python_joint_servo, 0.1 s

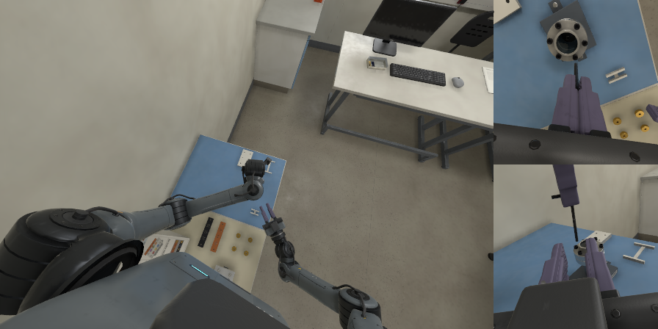R joints 21 25 -117 64 68 18 55, 309 -20 181, 61 79 0, 79 -61 0, 24. L joints 9 6 -46 92 68 -101 129, 387 86 215, 0 0 -100, -47 -88 0, 4. Torso joints 728. Base. Camera 207 25 1013, 29 16 -94, 47 -88 0
right.servo_j([0.369, 0.431, -2.050, 1.124, 1.189, 0.316, 0.964])
right.gripper.move(0.024)
left.servo_j([0.153, 0.098, -0.795, 1.609, 1.190, -1.766, 2.259])
left.gripper.move(0.004)
torso.move(0.728)
base.move(0.000, 0.000, 0.000)

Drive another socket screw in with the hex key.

left.servo_j([0.145, 0.085, -0.779, 1.597, 1.187, -1.749, 2.245])
left.gripper.move(0.000)
